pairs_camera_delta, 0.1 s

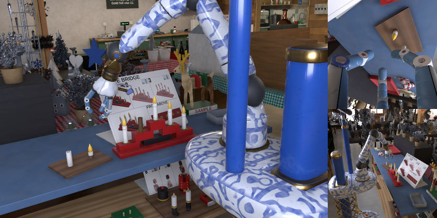R -249 10 1202, -36 82 44, -29 35 -89, 38, tips 0 -27 146, 23 14 146, -24 14 147. Base. Camera 547, -3 -96 -29

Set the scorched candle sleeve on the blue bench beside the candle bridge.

position x=+42 y=-14 z=+8 rotation rx=+2.5 ry=+11.4 rz=+8.7 thumb thumb_x=+0 thumb_y=+1 thumb_z=+1 index index_x=-1 index_y=+0 index_z=+1 middle middle_x=+0 middle_y=+0 middle_z=+0 | base forward=+0 left=+0 turn_left=+0.0
